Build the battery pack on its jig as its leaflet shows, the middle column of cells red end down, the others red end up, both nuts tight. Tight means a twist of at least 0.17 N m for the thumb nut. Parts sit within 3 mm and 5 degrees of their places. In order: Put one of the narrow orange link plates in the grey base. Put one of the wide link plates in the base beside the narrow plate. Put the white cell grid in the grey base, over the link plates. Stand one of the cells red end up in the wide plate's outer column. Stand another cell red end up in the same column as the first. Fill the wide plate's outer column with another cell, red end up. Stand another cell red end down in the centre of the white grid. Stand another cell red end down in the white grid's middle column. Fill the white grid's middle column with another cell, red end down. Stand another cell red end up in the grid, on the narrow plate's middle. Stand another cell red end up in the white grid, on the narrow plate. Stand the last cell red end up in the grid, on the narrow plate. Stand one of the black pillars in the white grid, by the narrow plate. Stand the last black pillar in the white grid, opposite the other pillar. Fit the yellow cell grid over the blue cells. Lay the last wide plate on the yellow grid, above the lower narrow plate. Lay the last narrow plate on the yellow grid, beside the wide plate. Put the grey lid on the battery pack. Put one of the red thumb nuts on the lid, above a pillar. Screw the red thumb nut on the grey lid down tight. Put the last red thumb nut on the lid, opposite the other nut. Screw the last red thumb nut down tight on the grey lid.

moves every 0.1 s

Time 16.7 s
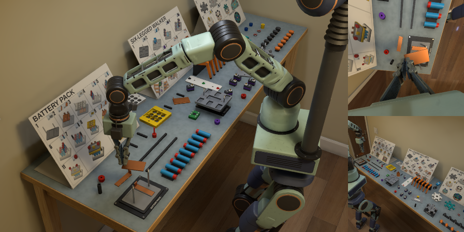C537 R456756517500600500598500479002e535649528

R508498490500518499500
R508500490500518500500
R507507492500516500500
R505516494500512500500
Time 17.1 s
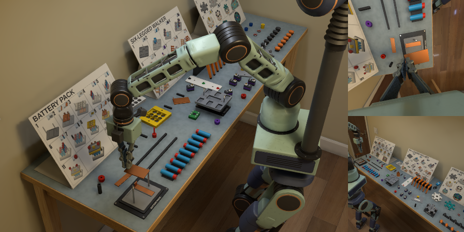C537 R459757513500600500589500454002e537649524

R502529496500506500500
R501539498500502500500
R501544500
R500541500
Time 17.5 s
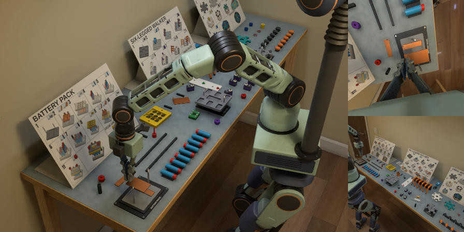C537 R460772512501600500586499449002e533655521

R500532500
R500521500
R501510500
hold
